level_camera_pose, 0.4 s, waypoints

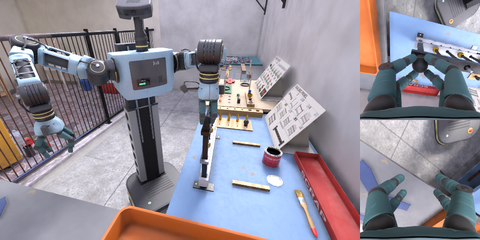R -469 396 531, 0 100 0, 93 0 37, 59, tips 19 -38 131, 19 37 131, -19 37 131, -19 -37 131. L 86 287 540, 0 100 0, 6 0 100, 14, tips 19 16 131, 19 -14 130, -19 -10 129, -19 16 131. Base. Camera 618, -1 47 88, 100 3 0
R383599383500600500593500537059t500500500i500500500m500500500r500500500 L521572385500600500506500600014t500500500i500500500m500500500r500500500 B500500500

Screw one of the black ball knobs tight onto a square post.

L521572385500600500495500600029t500507501i500492501m500487503r500506500 B500499500
